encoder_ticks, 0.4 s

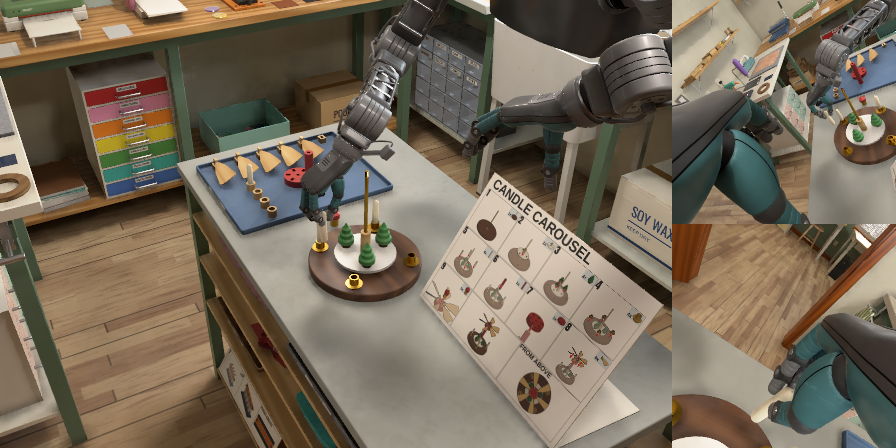R joints 20 21 -52 99 -2 -72 56, 504 -58 154, 2 0 -100, 100 0 2, 7, tips 15 35 124, 24 55 125, 6 57 125, -10 42 57. L joints 43 103 -48 120 137 -53 -62, 400 344 460, 7 -16 -98, -40 90 -17, 96, tips 15 12 123, 21 -106 124, 4 -106 125, -13 -107 122. Torso joints 687. Base. Camera 1013 968 956, -38 -72 -58, -88 47 -1
2281,2283,1453,3170,2021,1230,2683,7,15,35,124,24,55,125,6,57,125,-10,42,57,2537,3217,1506,3416,3606,1448,1339,96,15,12,123,21,-106,124,4,-106,125,-13,-107,122,687,0,0,2048

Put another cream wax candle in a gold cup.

2292,2171,1388,3102,1950,1194,2735,0,15,40,122,24,53,125,6,53,123,-10,42,57,2537,3217,1506,3417,3607,1449,1339,96,15,12,123,21,-106,124,4,-106,125,-13,-107,122,686,0,0,2048
